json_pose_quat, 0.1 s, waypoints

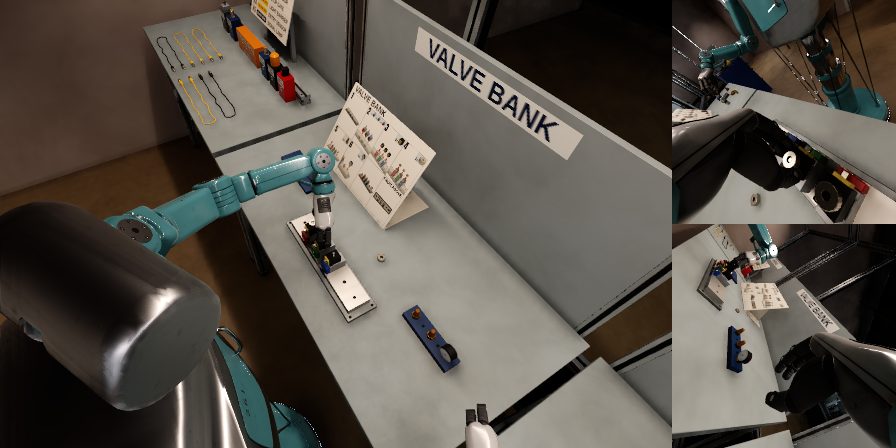R 481 -260 172, 50 18 -85, 45 78 44, 30, tips 15 24 125, 24 69 125, 6 69 125. L 458 333 107, 0 0 -100, 32 95 0, 30, tips 15 -24 125, 24 -69 125, 7 -69 126. Base. Camera 182 -229 977, 30 53 -79, 87 -49 0
{"right": {"position": [0.481, -0.260, 0.172], "rotation": [0.220, 0.285, 0.917, 0.169], "gripper": 0.030, "thumb": [0.015, 0.024, 0.125], "index": [0.024, 0.069, 0.125], "middle": [0.006, 0.069, 0.125]}, "left": {"position": [0.458, 0.333, 0.107], "rotation": [0.000, 0.164, 0.986, -0.001], "gripper": 0.030, "thumb": [0.015, -0.024, 0.125], "index": [0.024, -0.069, 0.125], "middle": [0.007, -0.069, 0.126]}, "base": [0.000, 0.000, 0.000]}

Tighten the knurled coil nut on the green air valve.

{"right": {"rotation": [0.216, 0.288, 0.918, 0.167], "gripper": 0.031, "thumb": [0.015, 0.024, 0.124], "index": [0.024, 0.069, 0.126]}, "left": {"position": [0.458, 0.333, 0.108], "rotation": [-0.004, -0.031, 1.000, 0.001]}}
